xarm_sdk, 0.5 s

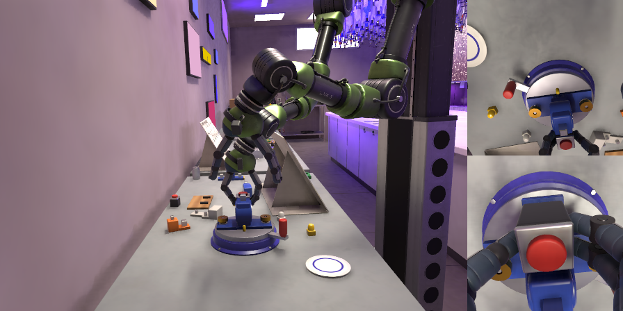R 549 99 103, -4 0 -100, -96 26 4, 33, tips 0 -25 144, 12 25 147, -12 25 147. L 601 321 233, 0 0 -100, 86 -50 0, 126, tips 0 75 145, 12 -74 147, -12 -74 147. Base. Camera 797 1049 415, -23 -96 -18, -97 24 -4
right.set_servo_cartesian([548.8, 98.6, 102.6, 177.7, -0.8, -105.1])
right.set_gripper_position(226)
right.move_thumb(0.0, -25.3, 144.4)
right.move_index(11.5, 25.3, 146.6)
right.move_middle(-11.5, 25.2, 146.5)
left.set_servo_cartesian([601.4, 320.7, 233.0, -179.9, 0.1, 59.8])
left.set_gripper_position(850)
left.move_thumb(0.0, 75.2, 145.4)
left.move_index(11.5, -74.1, 146.5)
left.move_middle(-11.5, -74.1, 146.5)
base.move(0.0, 0.0, 0.0)

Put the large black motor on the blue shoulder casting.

right.set_servo_cartesian([548.9, 98.7, 95.2, 177.7, -0.8, -105.1])
right.set_gripper_position(126)
right.move_thumb(0.0, 0.8, 134.4)
right.move_index(11.5, 1.5, 137.7)
right.move_middle(-11.5, 1.4, 137.7)
left.set_servo_cartesian([601.0, 320.5, 233.1, -179.9, 0.1, 59.8])
